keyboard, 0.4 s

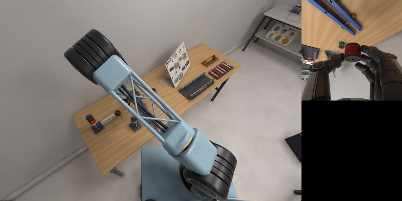R -118 895 658, 17 78 60, -95 -4 32, 42, tips 0 -31 175, 30 32 178, 0 35 178, -30 23 177. Base. Camera 1893, 0 83 56, 100 0 0

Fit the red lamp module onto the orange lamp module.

> a5 r31 s76 e12 x15
